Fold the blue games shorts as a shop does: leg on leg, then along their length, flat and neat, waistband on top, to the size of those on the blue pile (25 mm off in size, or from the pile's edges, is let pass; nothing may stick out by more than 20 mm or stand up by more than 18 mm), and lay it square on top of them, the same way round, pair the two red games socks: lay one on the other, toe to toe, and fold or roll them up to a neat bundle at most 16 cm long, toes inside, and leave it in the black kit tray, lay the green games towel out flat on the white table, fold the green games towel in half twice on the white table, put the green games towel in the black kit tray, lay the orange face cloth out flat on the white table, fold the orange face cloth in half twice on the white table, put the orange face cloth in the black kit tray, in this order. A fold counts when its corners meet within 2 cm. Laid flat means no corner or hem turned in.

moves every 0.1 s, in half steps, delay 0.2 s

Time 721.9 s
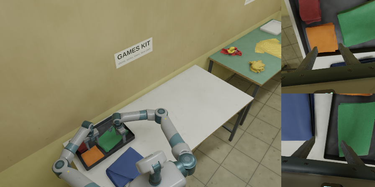C544 R435871500500600500439500579091e520807502 L380869480496600497579505562075e357801401

R493498508 L491512511
R485498519 L482526524501502498497
R476498526 L474538534504502497500
R471498534 L472550537505502496497
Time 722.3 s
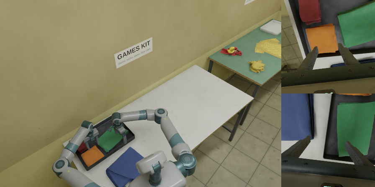C544 R434871501500600500439501579128e519807502 L378871482496600497579505561069e358802402

R468498537 L473558535505502496500
R468498537 L475564532504502497497
R470498533 L479562525
R476498526 L487552518503500499497
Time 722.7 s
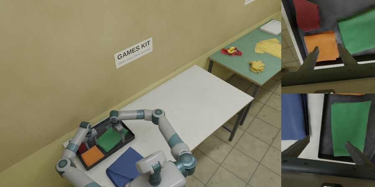C544 R429871507501600499439501579128e513806500 L373880489499600499580501561063e360808405

R485498519 L493538512503500499500
L497520505503500499497
R498496503
L501500498502500501497
